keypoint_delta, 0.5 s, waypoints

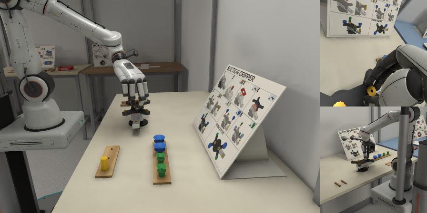R -109 296 937, -1 100 0, 64 0 -77, 21, tips 21 45 177, 34 87 178, 9 88 178, -14 57 94, -30 55 85. Base. Camera 1253, -1 31 95, 100 2 0

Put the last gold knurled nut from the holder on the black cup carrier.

R500500499530500490473500510t502517495i499493498m499494497r500500492l502502494 B500500500
